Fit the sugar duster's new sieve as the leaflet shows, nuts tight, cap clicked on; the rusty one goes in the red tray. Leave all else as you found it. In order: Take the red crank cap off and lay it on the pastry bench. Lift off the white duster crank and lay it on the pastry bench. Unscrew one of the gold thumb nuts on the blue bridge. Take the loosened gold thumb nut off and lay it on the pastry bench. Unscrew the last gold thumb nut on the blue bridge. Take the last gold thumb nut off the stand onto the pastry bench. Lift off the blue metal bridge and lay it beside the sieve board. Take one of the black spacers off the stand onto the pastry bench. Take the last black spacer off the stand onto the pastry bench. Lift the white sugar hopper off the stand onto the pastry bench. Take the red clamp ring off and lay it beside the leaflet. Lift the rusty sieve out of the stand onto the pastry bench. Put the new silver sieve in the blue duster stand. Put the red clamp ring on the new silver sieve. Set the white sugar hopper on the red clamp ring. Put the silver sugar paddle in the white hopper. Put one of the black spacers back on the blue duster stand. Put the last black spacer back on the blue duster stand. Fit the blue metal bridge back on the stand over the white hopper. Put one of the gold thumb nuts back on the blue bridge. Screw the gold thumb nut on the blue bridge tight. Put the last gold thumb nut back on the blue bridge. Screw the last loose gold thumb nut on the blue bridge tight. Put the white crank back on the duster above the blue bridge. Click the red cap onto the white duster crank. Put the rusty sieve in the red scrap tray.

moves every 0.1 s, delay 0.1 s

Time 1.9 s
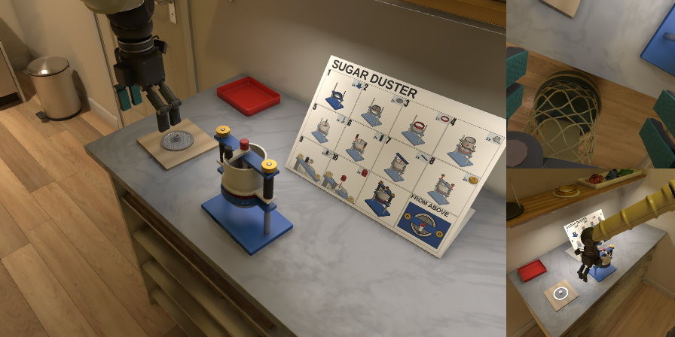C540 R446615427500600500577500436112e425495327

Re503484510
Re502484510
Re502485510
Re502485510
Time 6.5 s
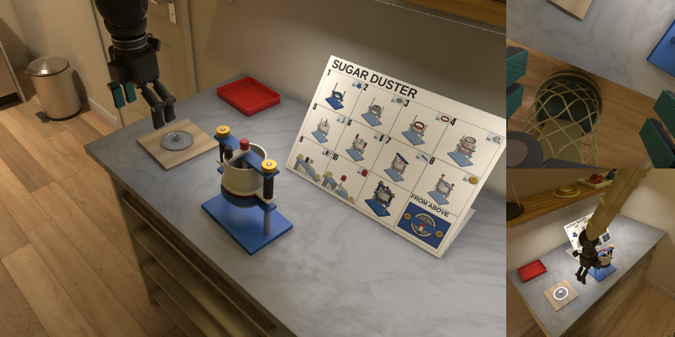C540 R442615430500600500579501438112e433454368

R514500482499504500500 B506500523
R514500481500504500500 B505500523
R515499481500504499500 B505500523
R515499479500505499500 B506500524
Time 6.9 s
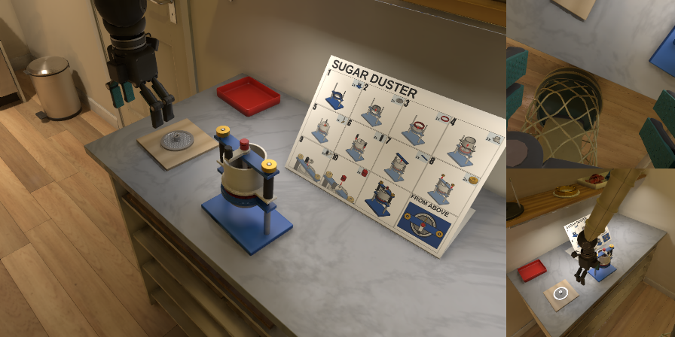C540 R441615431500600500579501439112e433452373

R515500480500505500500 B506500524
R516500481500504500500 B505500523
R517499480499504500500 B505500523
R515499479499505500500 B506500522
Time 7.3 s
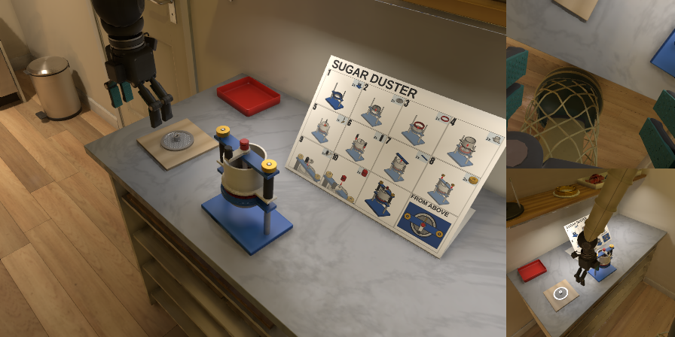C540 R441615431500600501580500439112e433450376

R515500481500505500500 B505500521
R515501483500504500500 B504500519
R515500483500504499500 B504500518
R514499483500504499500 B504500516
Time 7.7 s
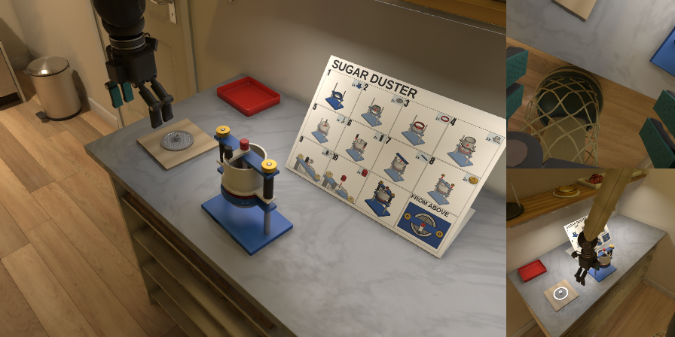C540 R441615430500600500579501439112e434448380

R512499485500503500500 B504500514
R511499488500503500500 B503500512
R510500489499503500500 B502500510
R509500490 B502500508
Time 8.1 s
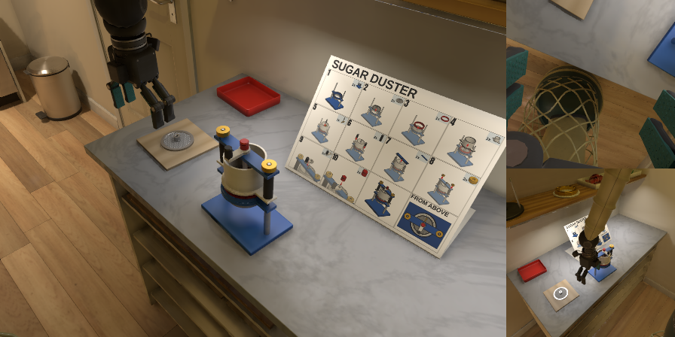C540 R443615430500600500578501438112e435447381

R507500492500502500500 B502500506
R506500494
R505500495500501499500
R504499496500501499500
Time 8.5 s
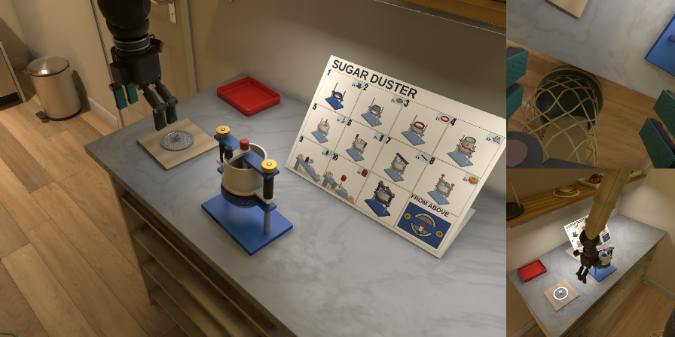C540 R444615429499600500578501437112e436446382

R502499497500501500500
hold
hold
R500500500
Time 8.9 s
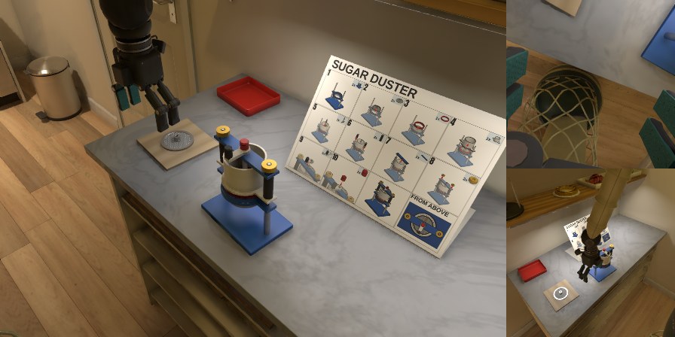C540 R445615427500600500577500436112e437446381

hold
hold
R512497494500501500460
R525494488500502500460
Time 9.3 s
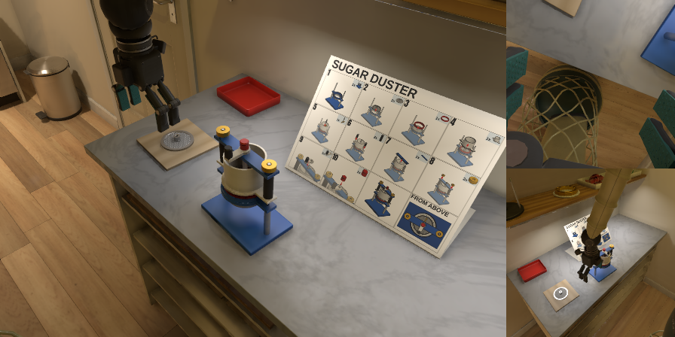C540 R446615427500600500577500436112e438446380

R537490483500504500460
R544488480500505500460
R546488480500506500471
R546489481500506499500
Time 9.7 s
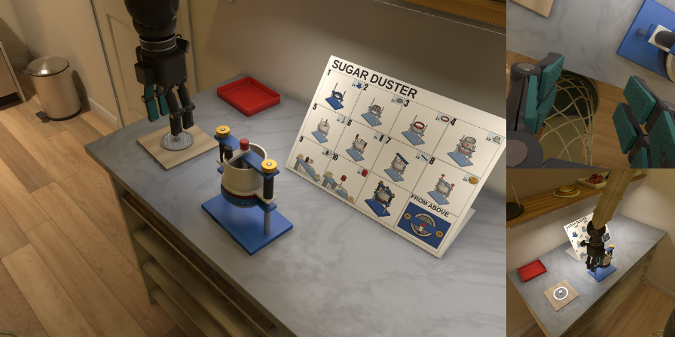C540 R463610419499600501573501432054e449443368

R546490481499506499500
R546489480499506499500
R546489479500506499500
R544489480500505499500e520499473
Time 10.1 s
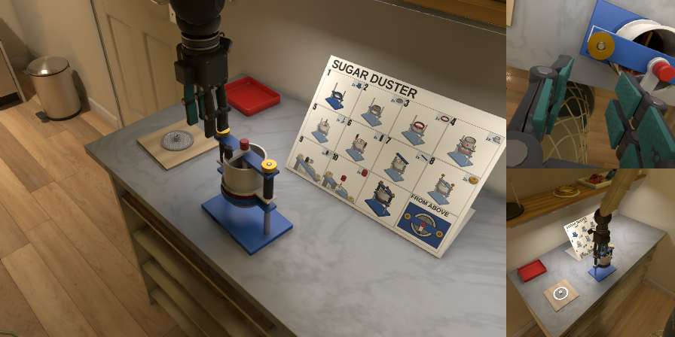C540 R482606410499600500566501425044e458442357

R536490484499504500500e516500478
R526492489e509499486
R513495495499501499500e502499495
R503498499
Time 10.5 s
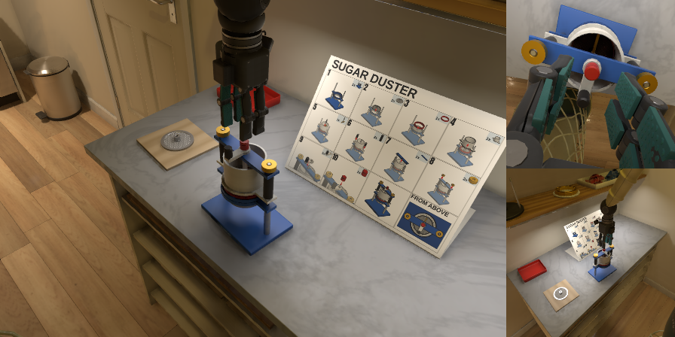C540 R496602404499600500563501422044e464442350

hold
hold
R499508501
R497516503
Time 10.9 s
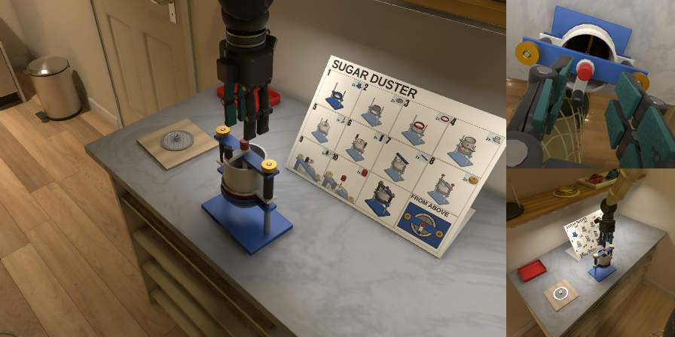C540 R497602404500600500563500422044e463442349

R497521504500499500500
R498520504
R498518502
R499514500
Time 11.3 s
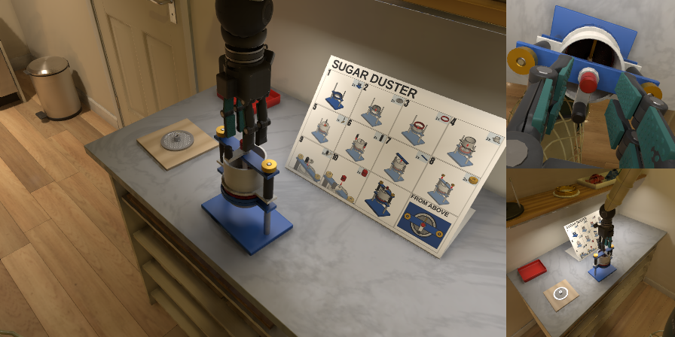C540 R496610405500600500563500423044e467446356

R499508500
hold
hold
hold
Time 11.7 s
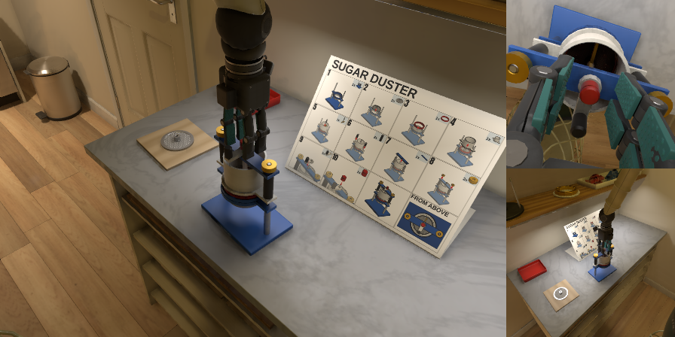C540 R496614405500600500563500423044e468448360

hold
R500500500500500500463
hold
hold
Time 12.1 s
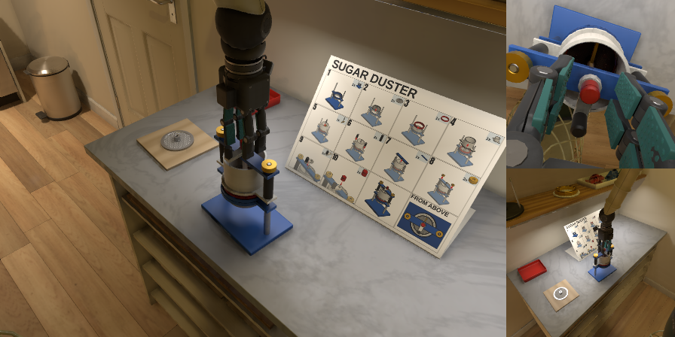C540 R496614405500600500563500423040e468448360

hold
R499499500
R499495500
R499492500
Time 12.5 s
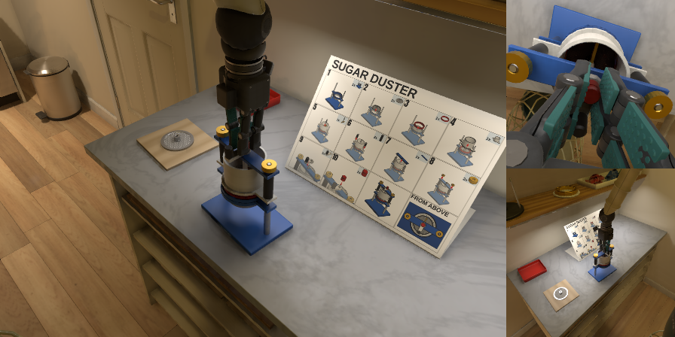C540 R496614405500600500563500423013e468448359

R500489500
R499487499
hold
R500498500
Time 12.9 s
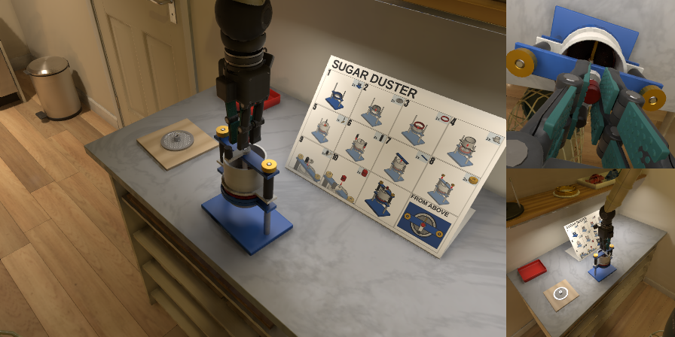C540 R496610405500600500563500423013e466446357

hold
hold
R494493510500499499500
R488487521
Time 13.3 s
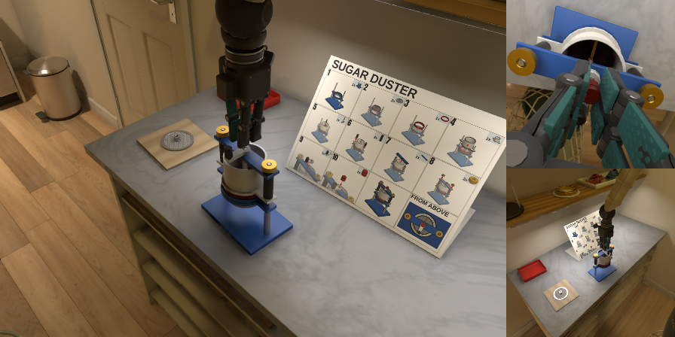C540 R496609405500600500563500423013e465445357

R483485533500500500500
R479488541
R478499543
R478510541
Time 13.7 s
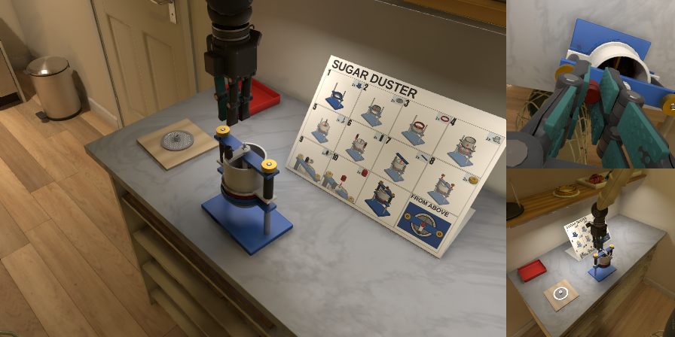C540 R488604420500600500564500423013e457445365

R481524536501500500500
R484535529
R488542522
R491546517
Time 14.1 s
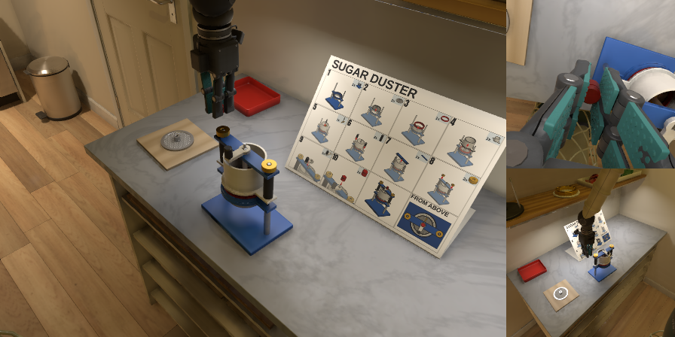C540 R481613434500600500564499423013e456452379

R494549512
R496550509
R498550506
R498550503
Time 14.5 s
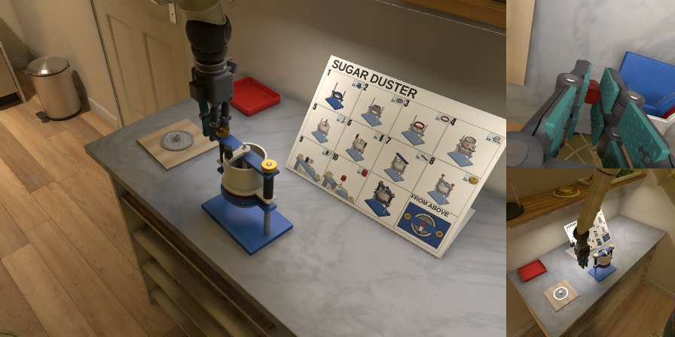C540 R478634440500600500564500423013e459466395

R499550502
R499547502
R499537501
R499526500
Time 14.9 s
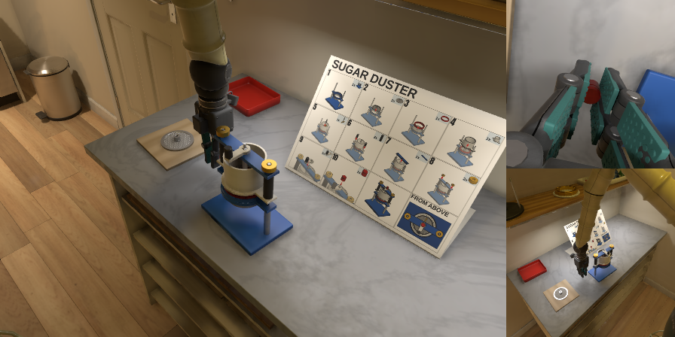C540 R478658442500600500564500423013e464486410

R500517499
R501510499
R501505500
hold
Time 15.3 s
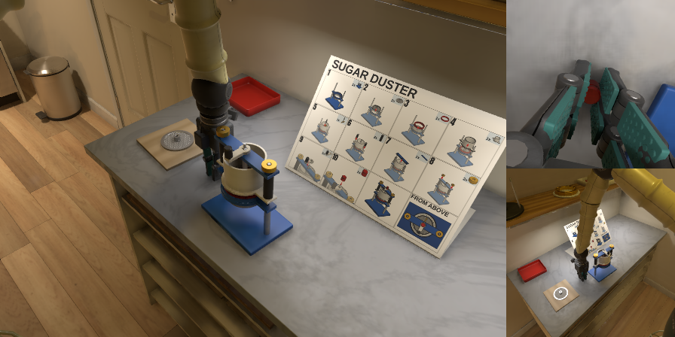C540 R478665441500600500564500423013e465491412

hold
hold
hold
R499500500500500500531
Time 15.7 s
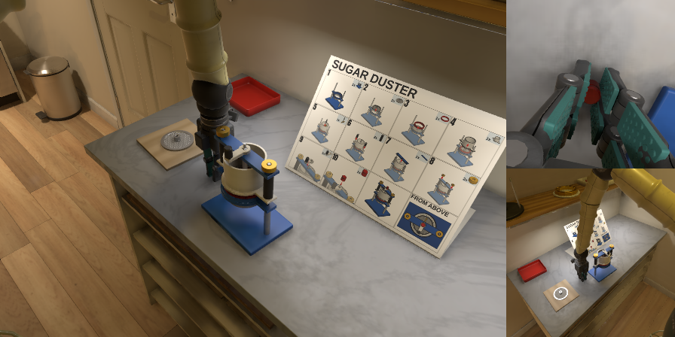C540 R478665442500600500564500423013e465491412

hold
hold
hold
R500498500
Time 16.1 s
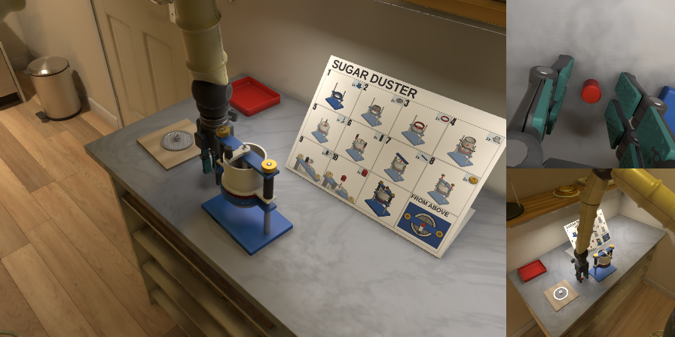C540 R478665442500600500564500423044e465491413

R500489500
R500478500
R499467499e497473482
R499459499
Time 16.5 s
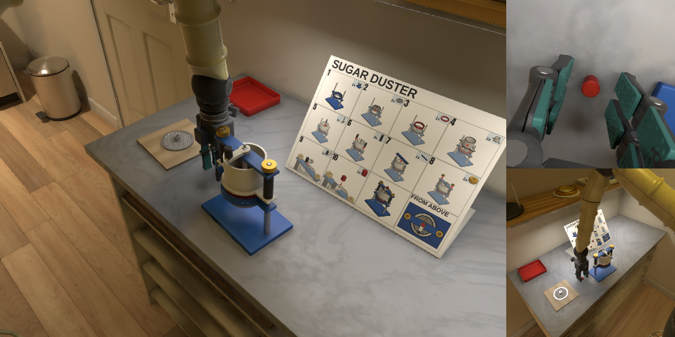C540 R478658442500600501564500423044e464483408

R500455499
R500453498
R500452495
R502450493
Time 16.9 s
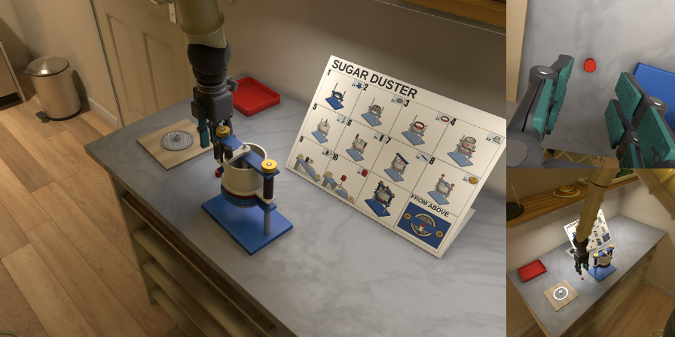C540 R478639441500600501564500423044e459467396

R502450490
R503452487499501500500
R503454482
R503456478
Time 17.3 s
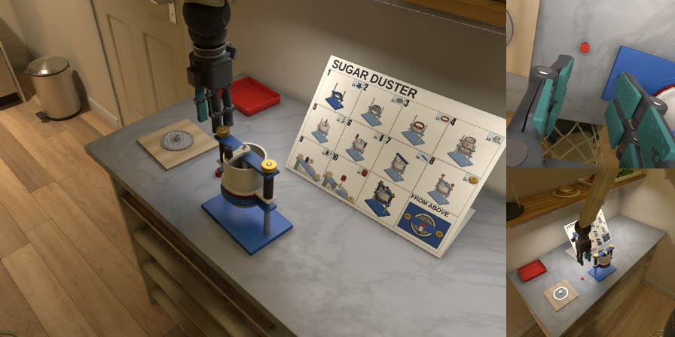C540 R479617436501600501563500422044e455452380

R506462471e499473456
R510469464e503477456
R512482459e504483461
R513494456e506489468
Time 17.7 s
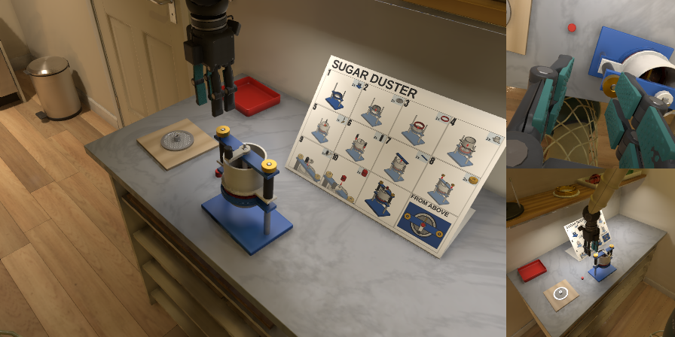C540 R481603424501600501563500423044e454444365

R513505455e510495476
R513512458e512499484
R510513467e511502491
R506511476e507502496
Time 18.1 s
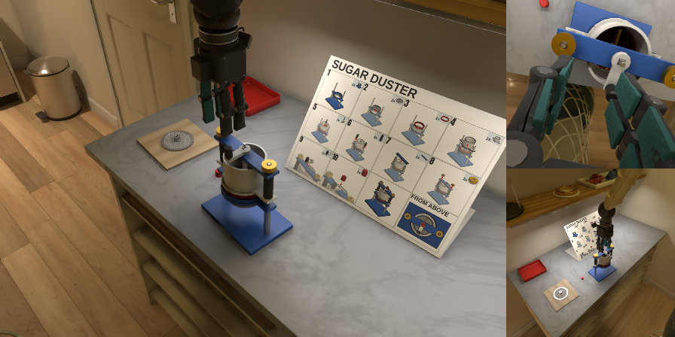C540 R487604403500600501563500423044e460441352

R502506488e502501500
Re500500502
hold
R500500500500501500500
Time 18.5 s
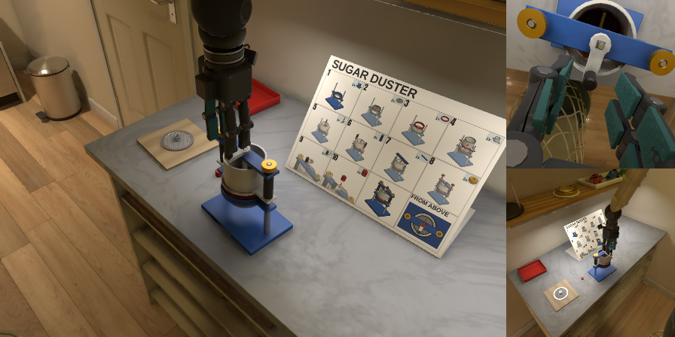C540 R488606399500600500563500422044e461441352

R500502500
R499510500
R499518500
R499519501
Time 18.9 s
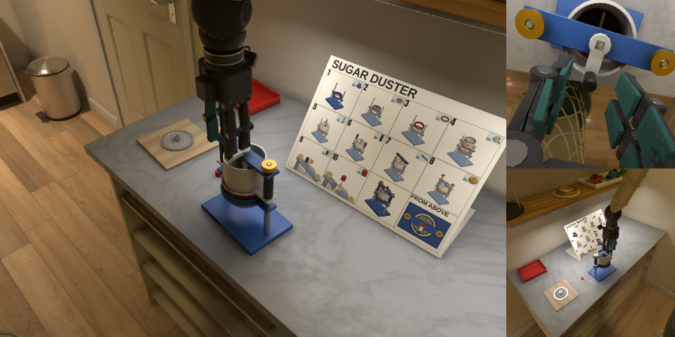C540 R488609399500600500562500422044e463444355

R500515501
R500507500
hold
hold
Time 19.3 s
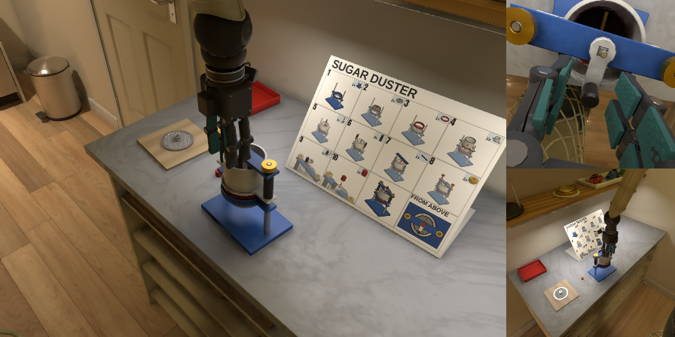C540 R488615399500600500562500422044e464446359

hold
hold
hold
R499500500500500500463
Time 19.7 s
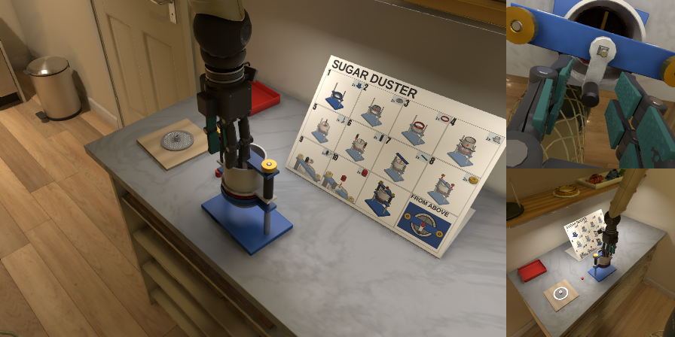C540 R488615399500600500562500422044e464446359

hold
hold
hold
hold
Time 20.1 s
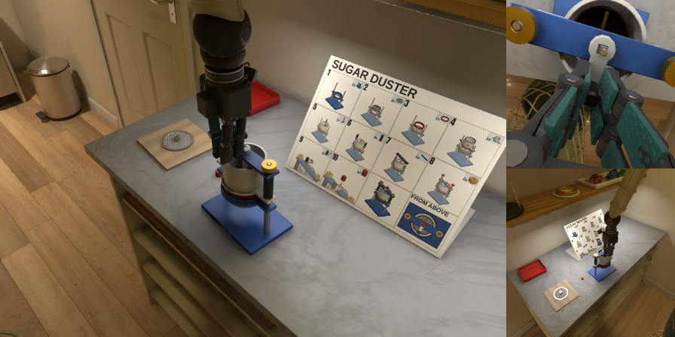C540 R488615399500600500562500422012e464446359

hold
R500496500
R500490500
R499485500
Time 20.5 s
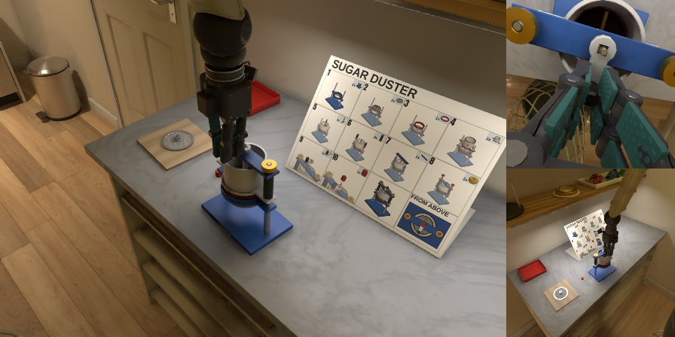C540 R488613399500600500562500422011e464445357

R499483499
R500486499
R500493499
hold
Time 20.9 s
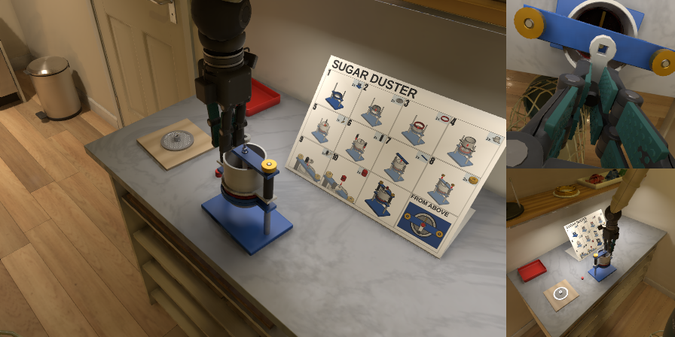C540 R488607399500600500562500422011e461442353

hold
hold
R493494509500503500500
R486488518500506500500
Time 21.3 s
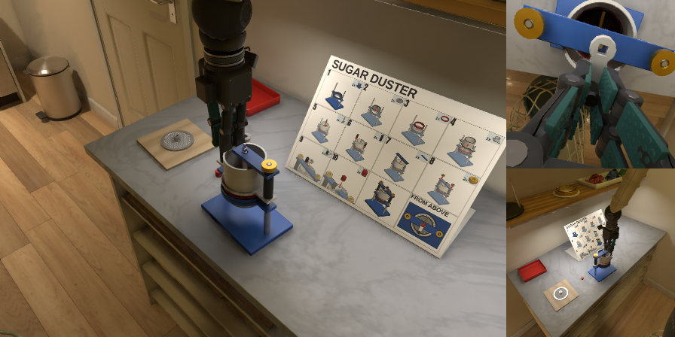C540 R487607400500600500561500421011e460441353

R478485529499508501500
R473487536499510502500
R472498539499512502500
R474510538500513502500
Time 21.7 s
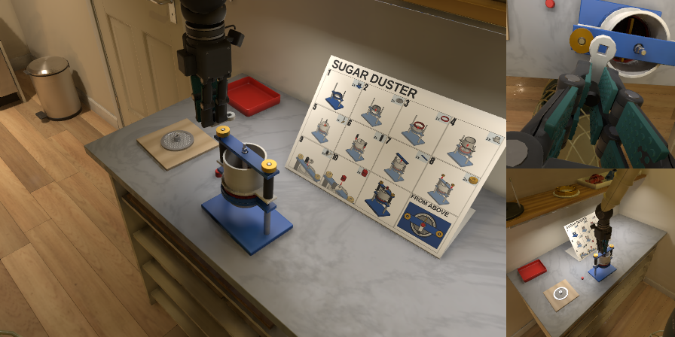C540 R477602415499600499549500413011e449441362

R477524533500514502500
R481535528500514502500
R485542520500514502500
R489545514500515502500
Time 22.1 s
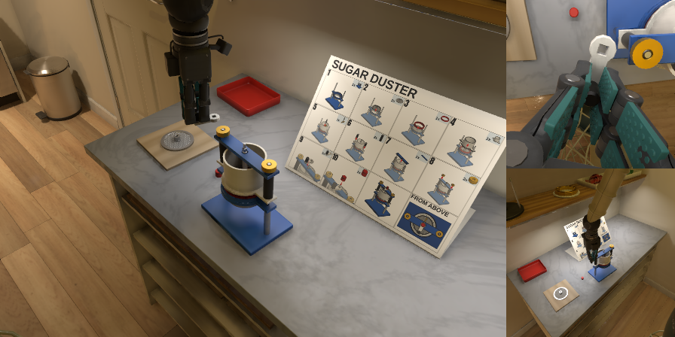C540 R469616427496600498530499405011e447450381

R493548510501515502500
R495550508501514501500
R496551506500514501500
R496551505500513501500
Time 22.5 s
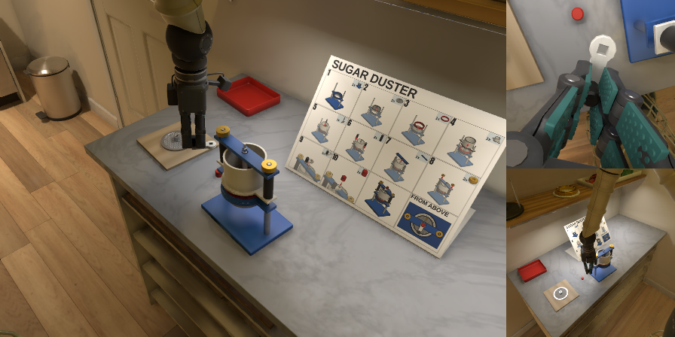C540 R466634431494600499511500401011e452461394

R498550503501512501500
R499549501501511501500
R500539500501508501500
R500527500501505501500
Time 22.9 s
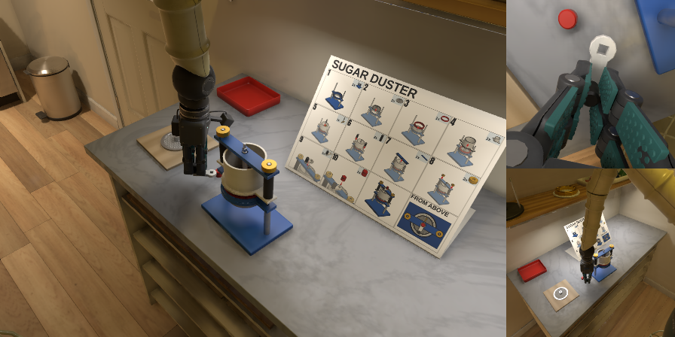C540 R465657432492600500493500400011e462482408

R500516500
R500511499500501500500
hold
hold
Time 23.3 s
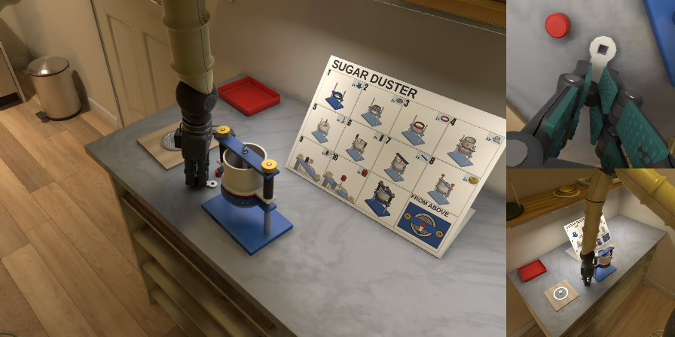C540 R465662432491600501491500400011e464487410

R500501500
hold
R500501500500500500533
hold
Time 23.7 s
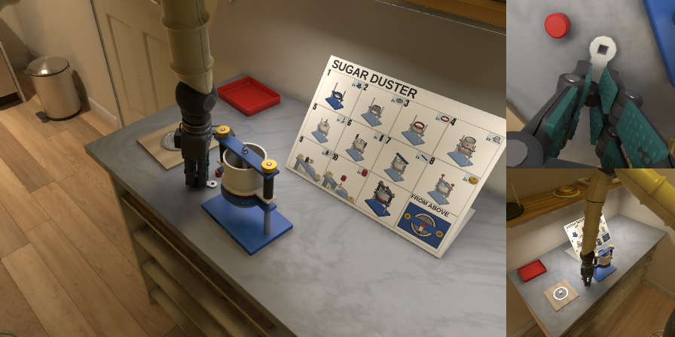C540 R466663433492600501490500400016e464487410

hold
hold
R499497500
R499488500
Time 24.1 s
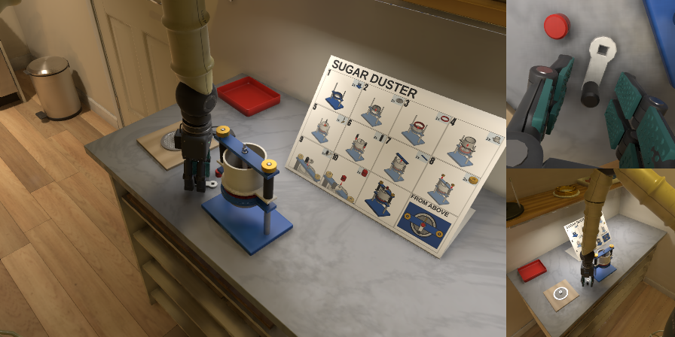C540 R466663432491600501490500400044e464487410

R499477500500501500500
R500466500500507500500
R501458499500515499500
R502453498500522499500
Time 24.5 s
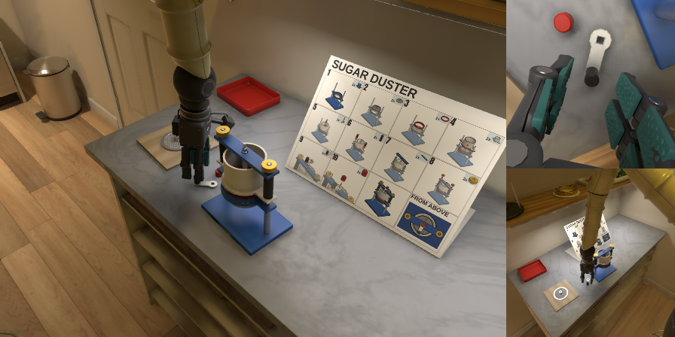C540 R466649432492600502479500402044e458475404

R503450498500527499500e471459476
R506449495499530499500e465460475
R508450493499531499500
R508453491499531499500
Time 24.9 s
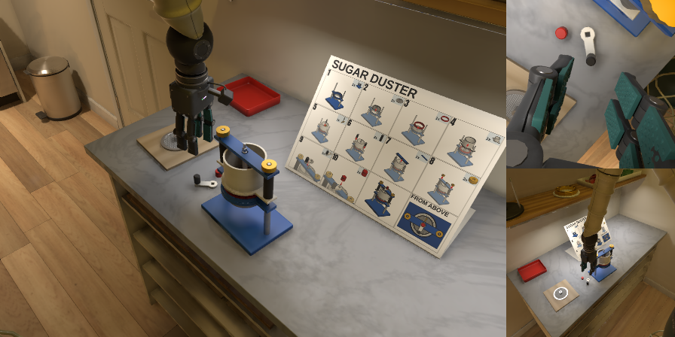C540 R468627430495600505440501420044e444457393

R509455490498531499500
R513458486498532500500
R518461483498532500500
R524467478498531499500
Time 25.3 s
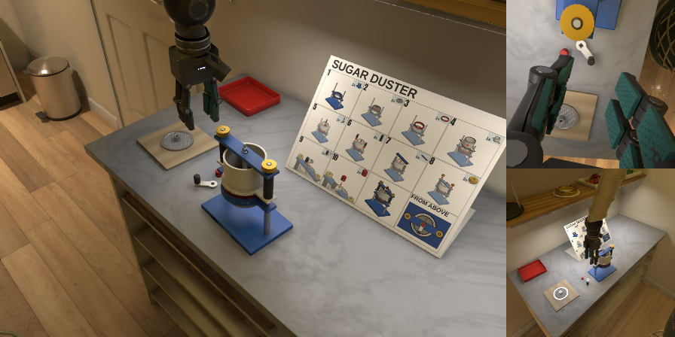C540 R473610425498600505412500452044e429449388

R528475474498531499500
R531485471498531500500
R534494468498531500500
R535503466498531500500
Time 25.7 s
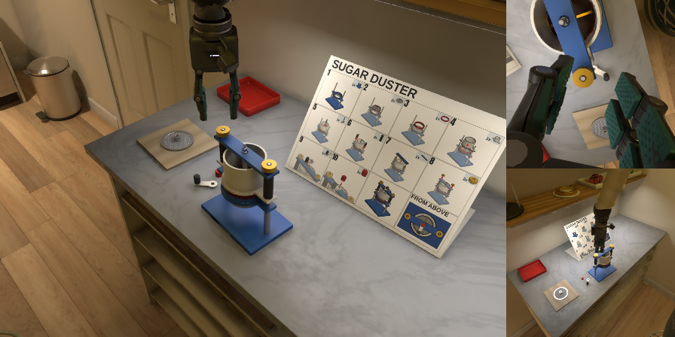C540 R487600412500600503400500503044e419446386

R536510465498531500500
R536517465498530500500
R535520466498528500500
R529518472498522500500
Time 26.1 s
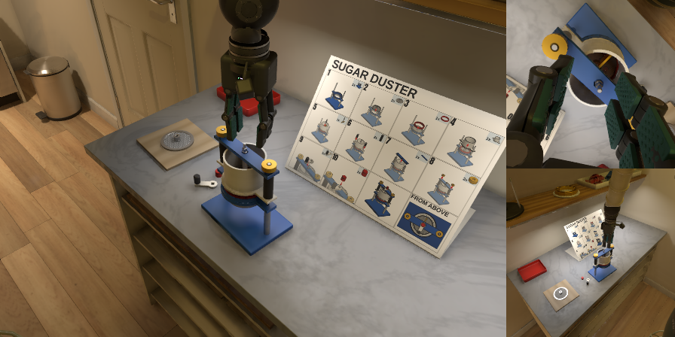C540 R502607396499600501411499546044e431452391

R520514480499514499500
R509507490499507499500
hold
hold
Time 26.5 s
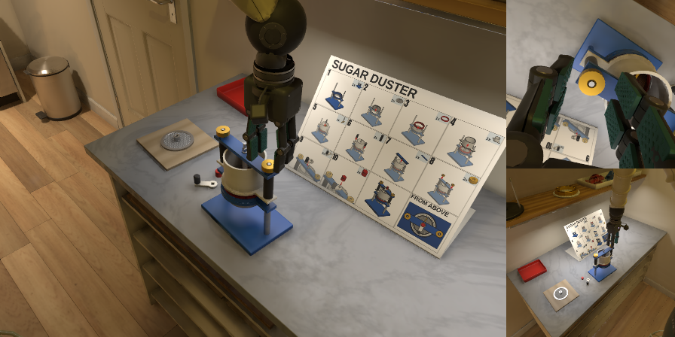C540 R507610391500600500419499558044e437455393

hold
R499508500
R499514500
R500514500
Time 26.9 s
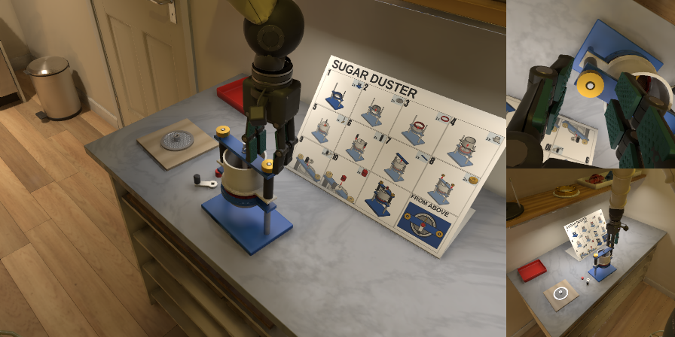C540 R507613391500600500419500558044e439456394

R500510500
R499505500
hold
R499500500
